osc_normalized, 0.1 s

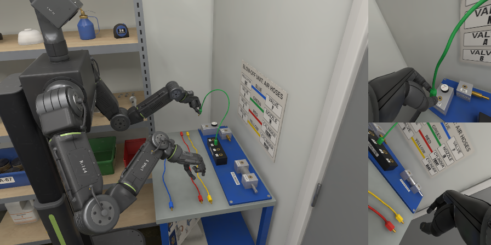R 465 -223 142, 24 -25 -94, 97 0 24, 13, tips 12 21 105, 13 57 105, 5 37 62, -8 34 55, -18 33 50. L 600 228 161, 39 -25 -89, -61 -79 -4, 3, tips 14 -28 104, 13 -49 105, 5 -38 52, -8 -36 47, -18 -35 43. Base. Camera 276 -891 767, 18 85 -50, 97 -22 -3

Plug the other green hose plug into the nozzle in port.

[0.000, 0.000, 0.000, 0.000, 0.000, 0.000, 0.69, 0.000, 0.000, 0.000, 0.000, 0.000, 0.000, 0.000, 0.000, 0.000, 0.000, 0.000, 0.000, 0.000, 0.000, 0.000, 0.125, -0.052, -0.048, -0.053, -0.066, 0.068, 1.00, 0.000, 0.000, 0.000, 0.000, 0.000, 0.000, 0.000, 0.000, 0.000, 0.000, 0.000, 0.000, 0.000, 0.000, 0.000, 0.000, 0.000, 0.000]
